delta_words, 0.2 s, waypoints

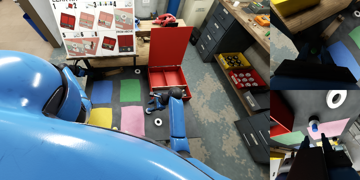R 105 725 281, -50 87 1, -2 0 -100, 43. L -378 730 591, 40 77 50, 78 -1 -62, 42. Base. Head 26 60. Camera 825, 0 87 50, 100 0 0

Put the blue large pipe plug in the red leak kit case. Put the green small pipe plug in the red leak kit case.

R right 1 near 1 open 3 L right 0 tipaway 0 B500500500 E499500
